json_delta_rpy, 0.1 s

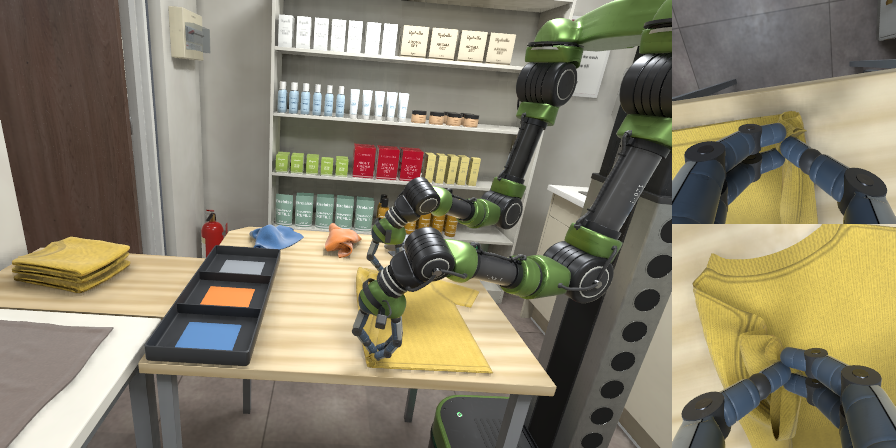R 515 -19 49, 0 0 -100, -98 18 0, 0, tips 0 -3 141, 12 6 144, -12 6 144. L 572 301 31, 0 -1 -100, 97 -25 0, 0, tips 0 6 143, 12 -7 144, -12 -6 144. Base. Camera 706 966 534, -5 -94 -34, -100 2 8

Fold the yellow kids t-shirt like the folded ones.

{"right": {"position": {"x": -5.4, "y": -0.3, "z": -2.3}}, "left": {"position": {"x": -2.0, "y": -0.6, "z": -0.5}}}
